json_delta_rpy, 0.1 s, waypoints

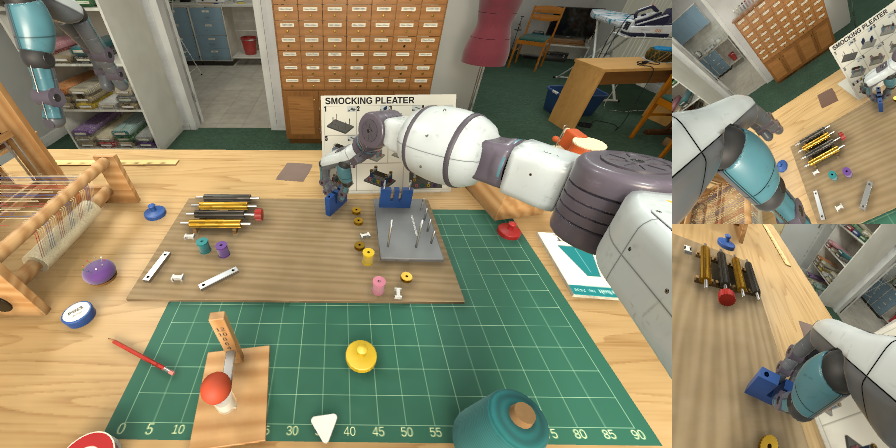R 918 -1 65, 0 0 -100, 62 79 0, 10, tips 21 43 153, 34 72 155, 9 74 154. L 645 360 435, 0 0 -100, -100 0 0, 119, tips 21 13 152, 30 -130 154, 6 -130 154. Base. Head 0 41. Camera 193 0 584, 75 0 -66, 0 -100 0

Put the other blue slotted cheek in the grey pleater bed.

{"right": {"position": {"x": -0.5, "y": -0.9, "z": 17.6}, "rotation": {"roll": 0.0, "pitch": -0.2, "yaw": -0.5}, "grip": 0.00, "thumb": {"thumb_x": 3.0, "thumb_y": 16.0, "thumb_z": -5.0}, "index": {"index_x": -1.7, "index_y": -9.3, "index_z": -3.4}, "middle": {"middle_x": -0.1, "middle_y": -6.1, "middle_z": -2.5}}, "left": {"position": {"x": -0.1, "y": -0.4, "z": 0.2}, "rotation": {"roll": 0.0, "pitch": 0.1, "yaw": 0.0}}, "base": {"forward": -0.2, "left": -0.1, "turn_left": 0.0}, "head": {"pan": 0.0, "tilt": 0.1}}
